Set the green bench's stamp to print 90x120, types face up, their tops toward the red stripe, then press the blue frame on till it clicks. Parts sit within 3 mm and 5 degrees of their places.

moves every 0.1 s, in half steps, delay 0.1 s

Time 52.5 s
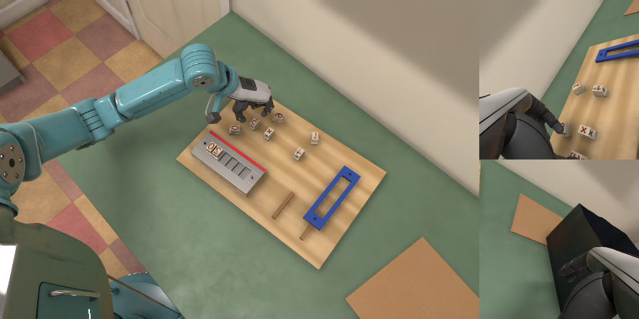C566 R514688221500600500600500505096t515488623i521606624m504606625e445679178 L505690364499600499402499478023t515480624i515426626m506456574e417666348

L544500526500538497500
L541504526500536497500
L537510525501534499500
L530522521501530499500
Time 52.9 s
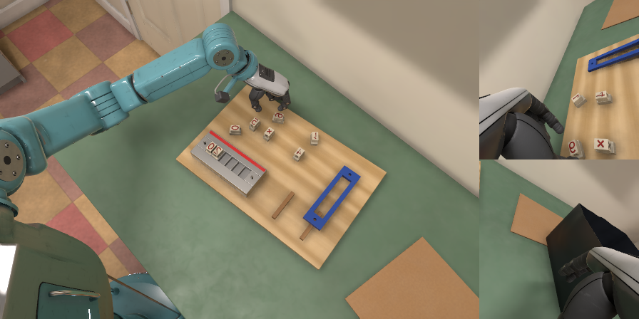C566 R514688221500600500600500505096t515488623i521606624m504606625e445679178 L513691369500600499400500502023t515480624i515426626m506456574e424661351

L521534515501522499500
L511532508501512499500
L506516503
hold
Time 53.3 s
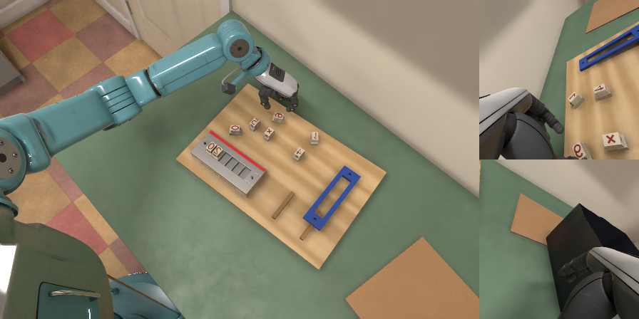C566 R514688221500600500600500505096t515488623i521606624m504606625e445679178 L518697373500600500402500519023t515480624i515426626m506456574e431658351

L500500500500500500500
hold
hold
L501518501500504500500
L503536503500506500500
